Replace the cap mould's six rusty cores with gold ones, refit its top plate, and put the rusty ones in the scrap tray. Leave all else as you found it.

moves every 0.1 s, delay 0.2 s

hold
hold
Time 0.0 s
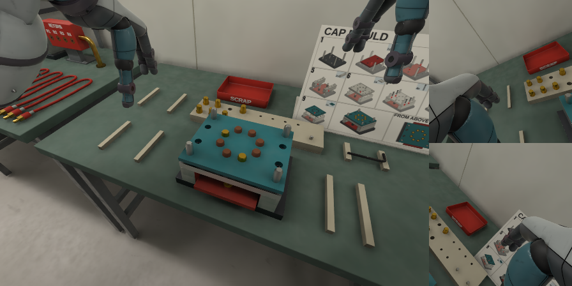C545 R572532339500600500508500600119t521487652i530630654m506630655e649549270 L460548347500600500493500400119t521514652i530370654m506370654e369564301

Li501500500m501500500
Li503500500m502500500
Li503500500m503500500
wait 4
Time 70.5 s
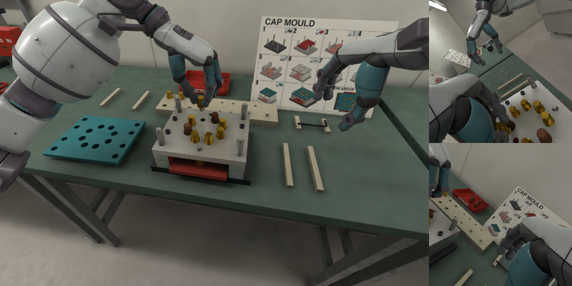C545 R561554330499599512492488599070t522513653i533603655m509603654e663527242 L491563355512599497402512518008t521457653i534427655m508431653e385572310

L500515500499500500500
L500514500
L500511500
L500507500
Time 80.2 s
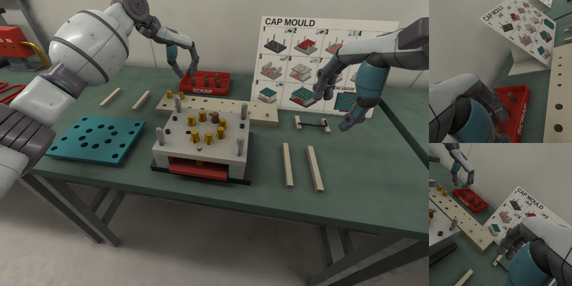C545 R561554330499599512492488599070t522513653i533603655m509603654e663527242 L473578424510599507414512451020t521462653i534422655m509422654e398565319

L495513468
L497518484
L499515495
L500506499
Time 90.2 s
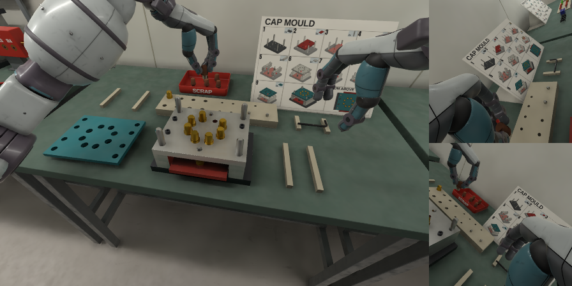C545 R561554330499599512492488599070t522513653i533603655m509603654e663527243 L492559395510599505417511445008t521459652i533429655m508433653e390565315

L490517554e520493511
L489517553e523493512
L489518552e527492513
L489520552e529490512
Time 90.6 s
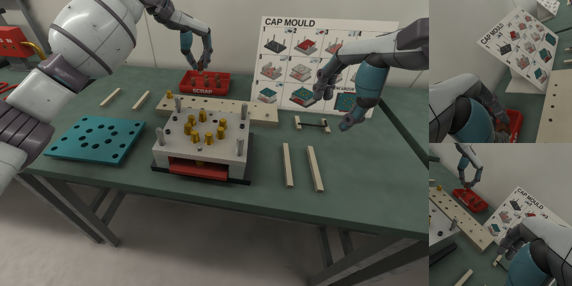C545 R561554330499599512492488599070t522513653i533603655m509603654e663527242 L488566418510599505417511445008t521459652i533429655m508433653e398563320

L489519551
L490520548
L491517546
L493514537
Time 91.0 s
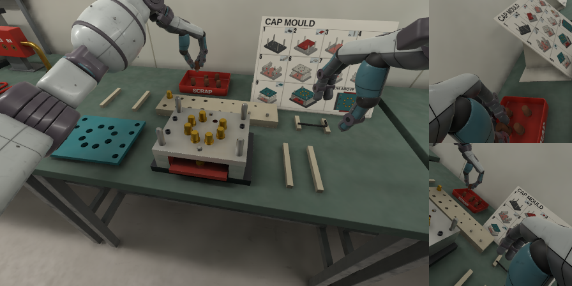C545 R561554330499599512492488599070t522513653i533603655m509603654e663527242 L483574439511599505417512446008t521459652i533429655m508433653e412558325

L495509527
L497505515
hold
hold
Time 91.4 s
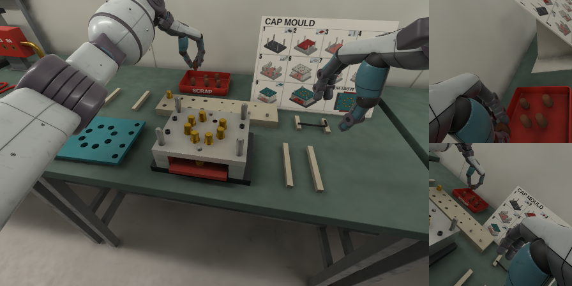C545 R561554330499599511492489599070t522513653i533603655m509603654e663527242 L481579453511599505417512445008t521459652i533429655m508433653e429548330

Li499509497m500502499
L499500500501500500500
L500500500
L499502499
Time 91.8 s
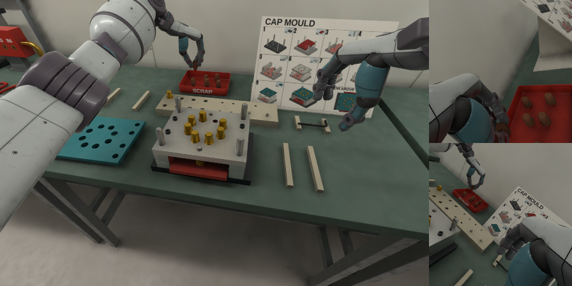C545 R561554330499599512492488599070t522513653i533603655m509603654e663527242 L480580453510599506417512445008t521459652i534429655m508432653e430546331

L498506495
L495513493
L495520494
L496522496
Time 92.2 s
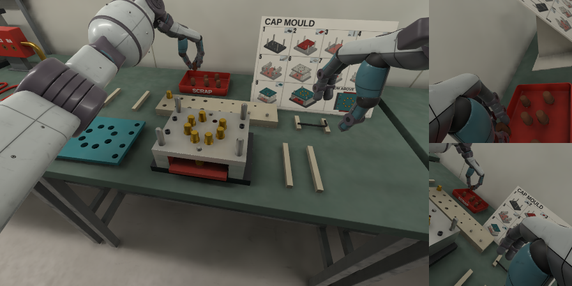C545 R561554330499599512492488599070t522513653i533603655m509603654e663527242 L480581452510599507417512445008t521459652i534429655m508432653e428549330

L499519498
L500513499
L500506499
hold
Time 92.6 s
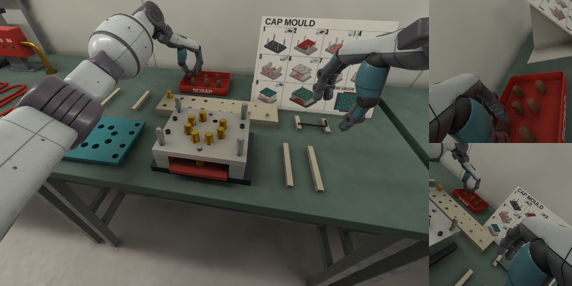C545 R561554330499599511492488599070t522513653i533603655m509603654e663527242 L478590451510599507417512445008t521459652i534429655m508432653e424556328

hold
hold
L500502501t502494498i499505498m500501499
L500504501t500499500i500501500m500501500
L500504500t500501500i500499500m500499500
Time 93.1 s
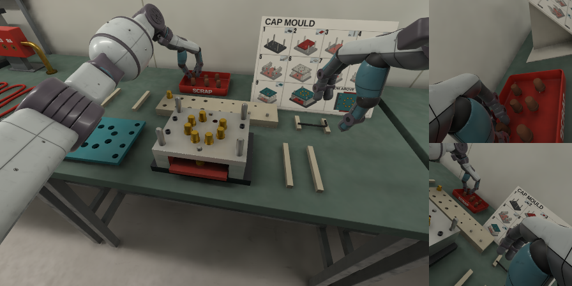C545 R561554330499599512492488599070t522513653i533603655m509603654e663527242 L478591451510599507417512445008t521459652i534429655m508432653e424557328

hold
Lt500501500i500499500m500498500
L500498500i500499500m500498500
L500490500t500503500i500497500m500496500
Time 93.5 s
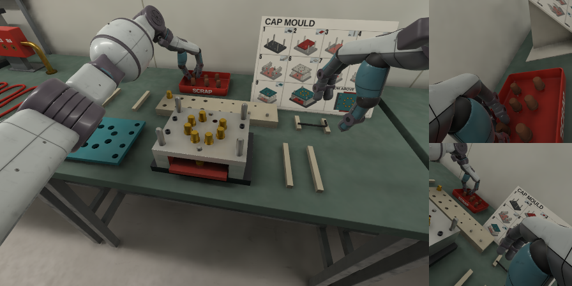C545 R561554330499599512492488599070t522513653i533603655m509603654e663527242 L478592451510599507417512445010t521460653i535428655m508432653e424558328

L500479499
L500469497t500501500e495484503
L498466494i499497500m500496501
L491477481500501500500m500495501
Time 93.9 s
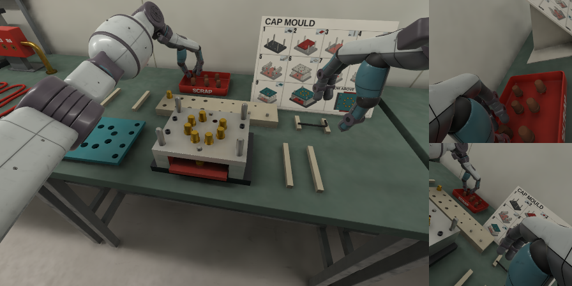C545 R561554330499599511492488599070t522513653i533603655m509603654e663527242 L478589451510599507417512445015t521462653i535425655m508428653e424556328

L484492466500502500500t500499501m501496501
L477500456499502500500
L474500450499503499500e443526473
L474500448499503499500m500499500
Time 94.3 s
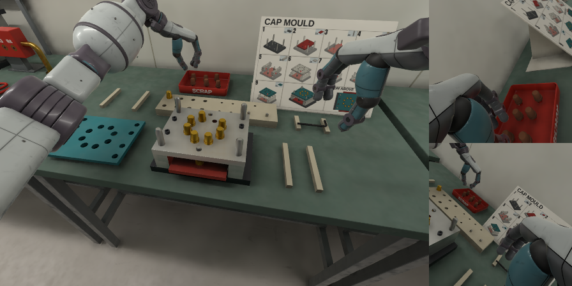C545 R561554330499599512492488599070t522513653i533603655m509603654e663527242 L475578443510599507416512446020t521463653i534422655m509423654e412557326

L475501448
L477503452498502499500
L479507458498503499500
L486513472
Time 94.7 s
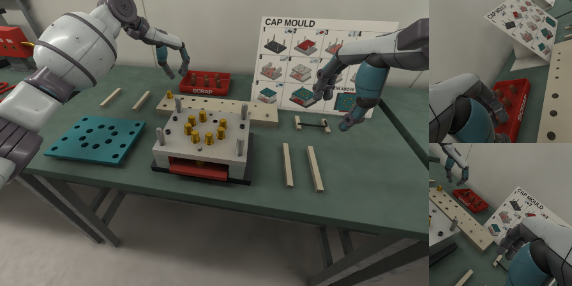C545 R561554330499599512492488599070t522513653i533603655m509603654e663527242 L466578425510599508415513449020t521462653i534422655m509422654e390568314

L493517486
L499513496
L501506500499501500500
hold
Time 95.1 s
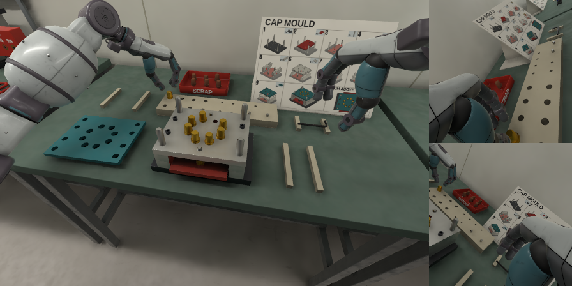C545 R561554330499599512492488599070t522513653i533603655m509603654e663527243 L458581410511599507414513451020t521462654i534422655m509422654e379574305

hold
L500511498t500497500i500503500m500502500e497502497
L501520498t500494500i500506500m500505500
L501518499t500494500i500506500
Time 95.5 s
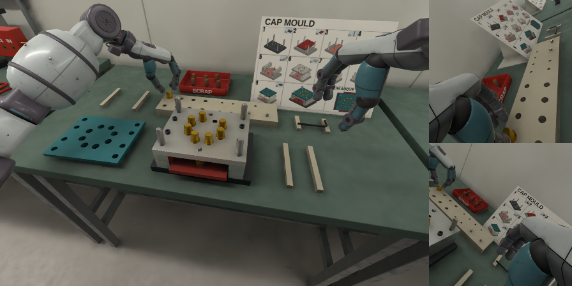C545 R561554330499599512492488599070t522513653i533603655m509603654e663527242 L458584410511599506414512451020t521462654i534422655m509422654e379574305

L501507500t500494500i500506500m500505500
Lt501500499i500501499m500505500
Lt501496499i499503499m500501500
Lt502491497i499504498m500502498
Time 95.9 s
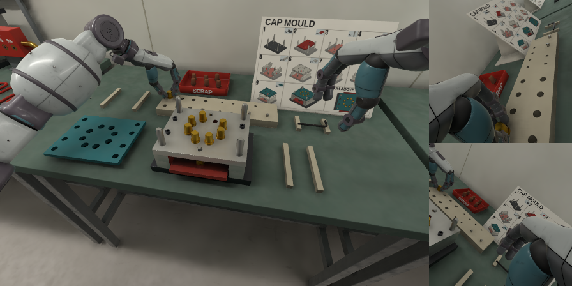C545 R561554330499599512492488599070t522513653i533603655m509603654e663527242 L459590409511599506413512451011t521458654i534427655m509426655e378576304

Lt502485496i499506498m500504497
L500500500t502482495i499508498m499506497
L500497500
L501490500t502484495
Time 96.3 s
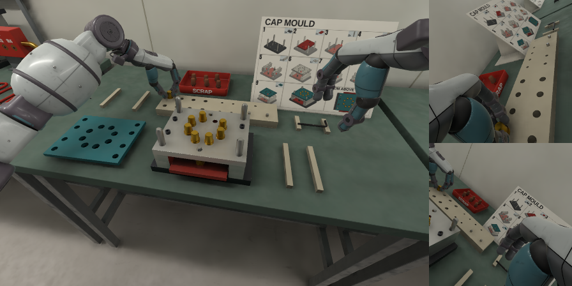C545 R561554330499599512492488599070t522513653i533603655m509603654e663527242 L459590409511599506413512451009t521458653i534428654m509427654e378576304

L501481500i498508497
L501472499
L501466498
L504456495500499500500
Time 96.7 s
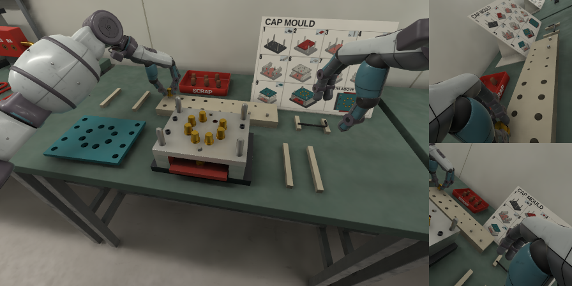C545 R561554330499599511492488599070t522513653i533603655m509603654e663527242 L459587409511599506413512451008t521456653i535428655m508427654e378575304

L509450490
L517453479500499500500e497480505
L523463468500498500500
L527476461
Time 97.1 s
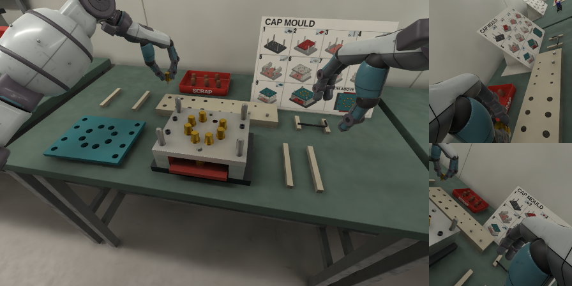C545 R561554330499599511492488599070t522513653i533603655m509603654e663527242 L460569407511599506414513451008t521456653i534428655m508427654e379568307

L530485458499499500500
L533494456499499500500t501486496
L534497455
L535500455499499500500
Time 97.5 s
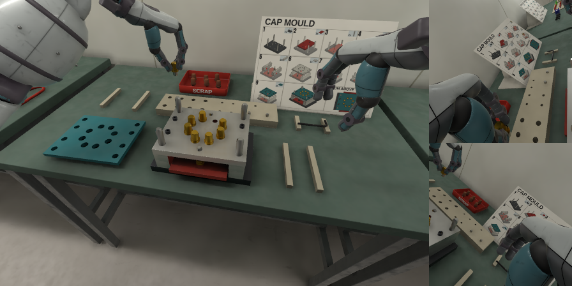C545 R561554330499599512492488599070t522513653i533603655m509603654e663527243 L471557392510599507415512449008t521456653i534428655m508427654e376564307

L535500455
L535501455499499499500e502502501
L534501456
L531505460
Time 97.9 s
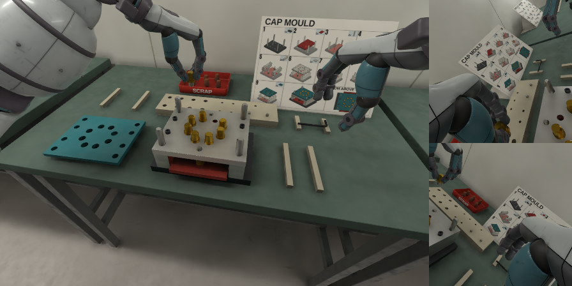C545 R561554330499599511492489599070t522513653i533603655m509603654e663527242 L485556372510599507416512447008t521456653i534429655m508427654e377566306

L527509465500499500500
L517515477
L509518489
L503514497
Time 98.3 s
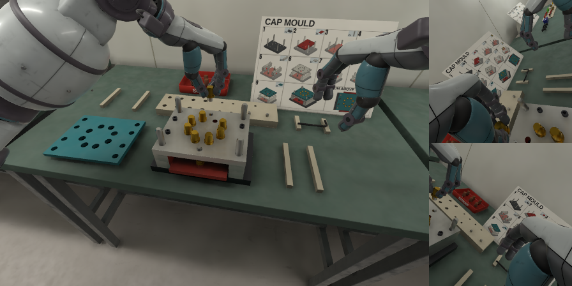C545 R561554330499599511492488599070t522513653i533603655m509603654e663527243 L497558357510599507417512446008t521456653i534429655m508427654e379568308

hold
hold
hold
L499505499500500498500
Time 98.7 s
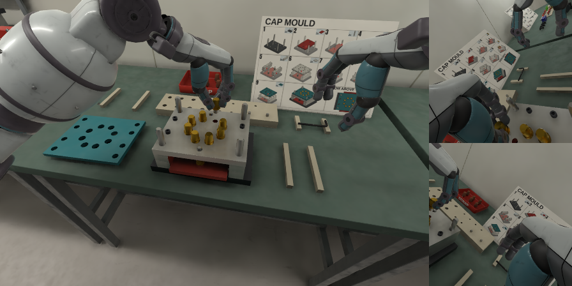C545 R561554330499599511492488599070t522513653i533603655m509603654e663527242 L500564352510599507417512445008t521456653i534429655m508427654e379571307

L498511499501500497500
L497514499502500498500
L498514500
L500514500501500499500
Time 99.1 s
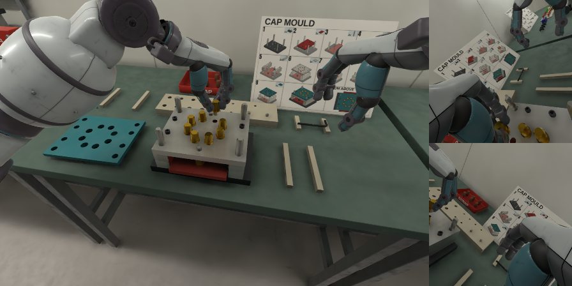C545 R561554330499599512492488599070t522513653i533603655m509603654e663527242 L500566352512599507417514446008t521456653i534429655m508427654e378573305

L501513500500500499500
L500507500
Li498507498m500507497
hold
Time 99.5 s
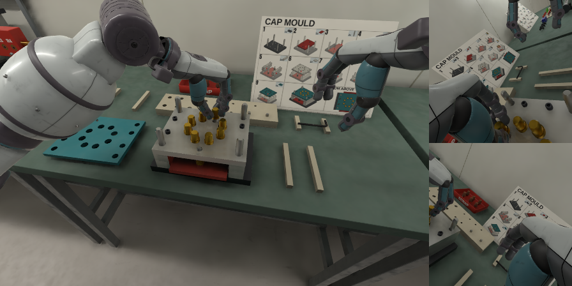C545 R561554330499599512492488599070t522513653i533603655m509603654e663527242 L500571352513599509417516446008t521456653i534429655m508427654e376577302

L501503500
L501502500
L501496500t502489496m500505498
L501490500i499506498
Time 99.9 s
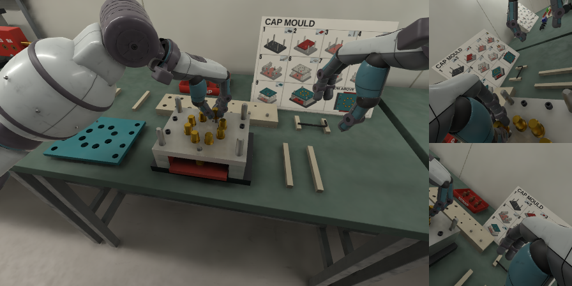C545 R561554330499599512492488599070t522513653i533603655m509603654e663527243 L500572352514599509418516446001t520452652i533431654m508429654e376577302

L500491500
L500495500
hold
hold
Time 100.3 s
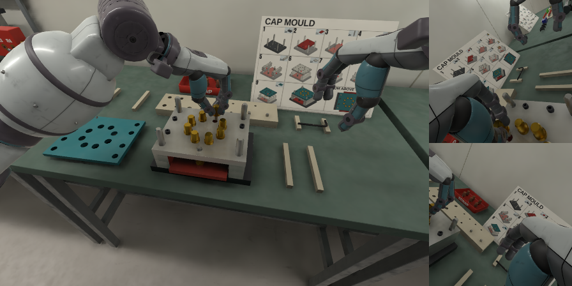C545 R561554330499599511492488599070t522513653i533603655m509603654e663527242 L500569352514599509418516446001t521451652i534431655m508429654e376576303

L499502500503500500500
L498503499506500500500
L498503498506500500500
L499503499504500500500
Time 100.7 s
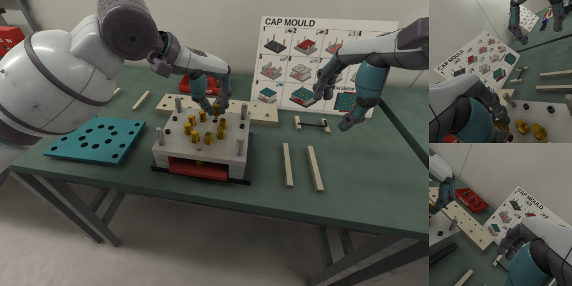C545 R561554330499599512492488599070t522513653i533603655m509603654e663527242 L500569352514599509418516446003t521452652i535430655m508428654e376576303

L500507500
L500510500
L500508500
hold
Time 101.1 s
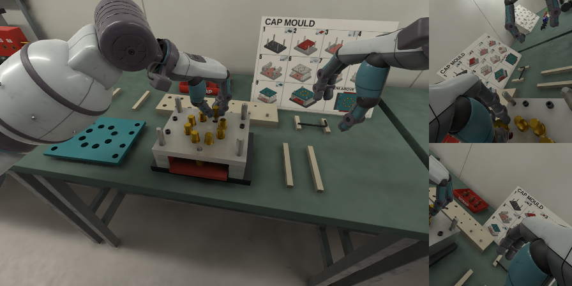C545 R561554330499599512492488599070t522513653i533603655m509603654e663527242 L500571352514598516418520447004t521452652i536428655m508428654e375577301

Lt501492498
L500504501
L500503501
L500497501
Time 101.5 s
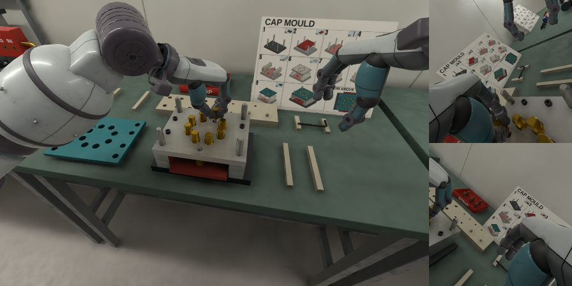C545 R561554330499599512492488599070t522513653i533603655m509603654e663527243 L500572352514598517418521447000t522449651i534430655m508430653e374578300

L500492501
L500492501
hold
L500499499
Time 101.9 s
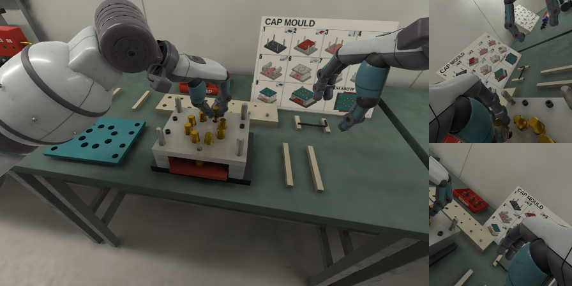C545 R561554330499599512492488599070t522513653i533603655m509603654e663527242 L499570352514598516418520447000t522450652i535429655m508429654e375577301

hold
hold
L499501499498500501500
L499503499496500503500
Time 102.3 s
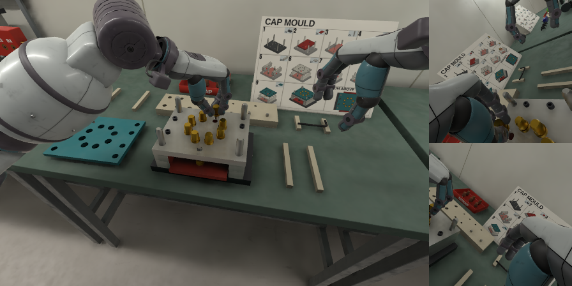C545 R561554330499599512492488599070t522513653i533603655m509603654e663527242 L499569352513598516418520447002t523451652i536427656m508429654e375577301

L499506499
L500508500
L500506500
Lt500491497m501505498
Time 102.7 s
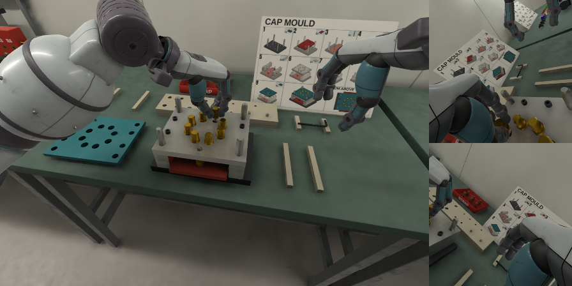C545 R561554330499599512492488599070t522513653i533603655m509603654e663527242 L499571351511599513417516447003t523451652i536427656m507429654e376576302

Li498508497
hold
hold
hold
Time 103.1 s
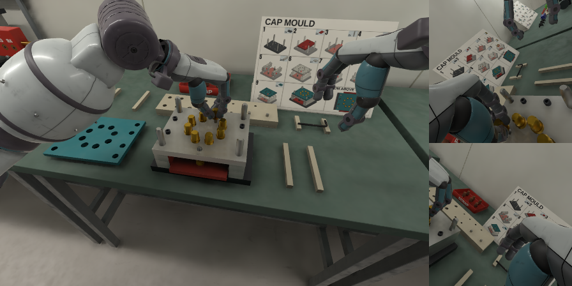C545 R561554330499599512492488599070t522513653i533603655m509603654e663527243 L499572352511599513417516446000t523449652i535429655m508430653e375577302

hold
L500496500
L500490500
L500490500
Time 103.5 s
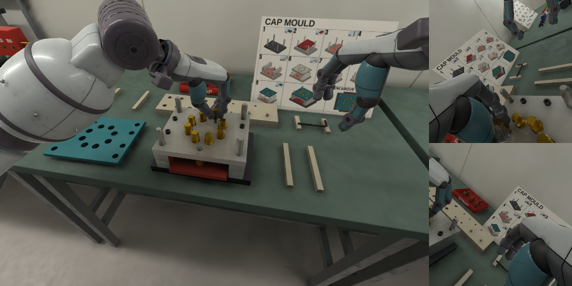C545 R561554330499599512492488599070t522513653i533603655m509603654e663527243 L499572352511599513417516446000t523449652i535429655m509431653e375577302

hold
hold
hold
L499502501501500499500
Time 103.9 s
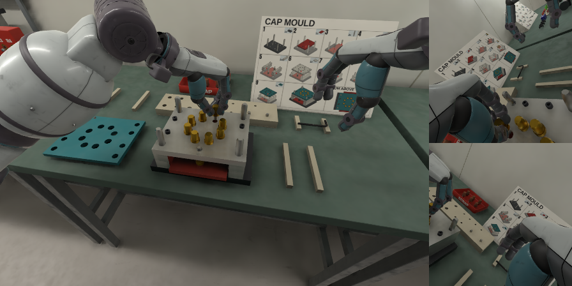C545 R561554330499599512492488599070t522513653i533603655m509603654e663527242 L499569351511599513417516446000t523449652i536427656m509430653e376575303

L498505502502500499500
L498508501502500499500e493503493
L499510500
hold
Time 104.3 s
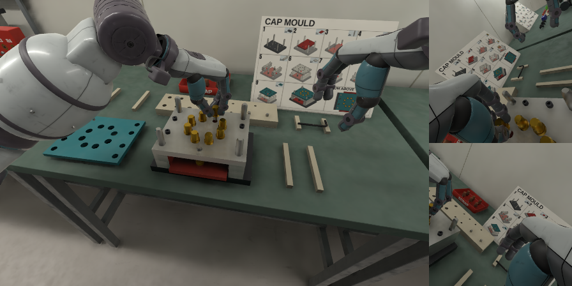C545 R561554330499599512492488599070t522513653i533603655m509603654e663527242 L498570352512598514417517447002t524450652i537426656m508431653e375576301

L500503500
hold
L500500500
L500501500t500492497i497509497m500502499
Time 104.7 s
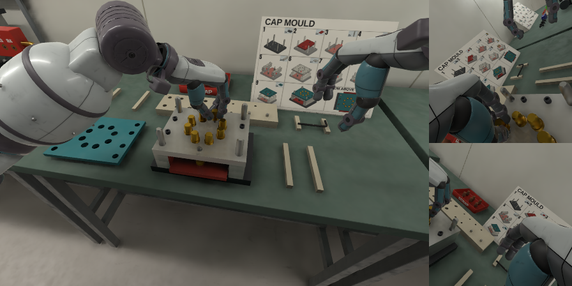C545 R561554330499599512492488599070t522513653i533603655m509603654e663527242 L498573352512598515417518447000t523450652i536427656m509432653e374577300

L500504500t500497499i499503499m500501500
L500506500t500499500i500501500m500499500
L500506500t499500500i499501500
L500504500i499501499m500498500
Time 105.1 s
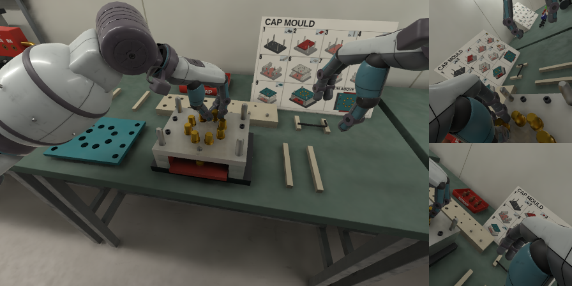C545 R561554330499599512492488599070t522513653i533603655m509603654e663527242 L498573352512598515417518447002t524451652i537425656m508432653e374577300

Lt500501500
L500501500t500503500i498500499m501495501
Lt499509500i498498499m501489502
Lt498512500i498499498m501486502
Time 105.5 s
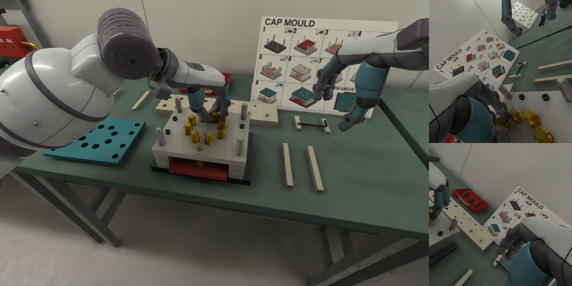C545 R561554330499599512492488599070t522513653i533603655m509603654e663527242 L498575352512598515417518447005t523452653i538422656m508432652e373578299

Lt498513500i497501497m501487502
Lt498511501i497502499
Lt498509502m500502501
Lm500505500
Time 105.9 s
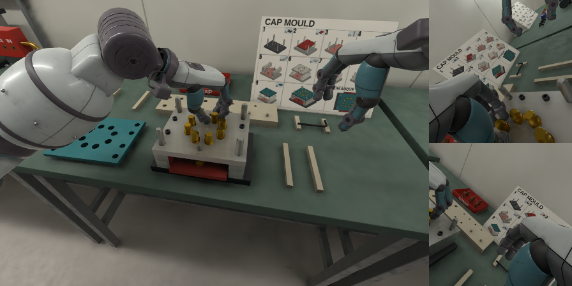C545 R561554330499599512492488599070t522513653i533603655m509603654e663527242 L498575352512598515417518447020t522460652i535420654m509418654e373578299

Lt499507502i499502500
hold
hold
L502502503496500501500t500505502i500502500m500502500
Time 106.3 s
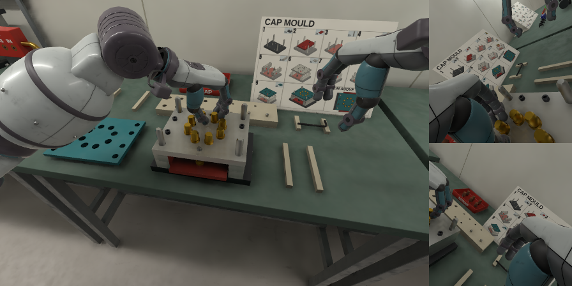C545 R561554330499599512492488599070t522513653i533603655m509603654e663527243 L498574352512598515417518447022t521463653i533421654m509420655e373578300

L504501506492500502500
L503501505493500502500
L501501502t500502500
Lt499500500i501500500m500499500
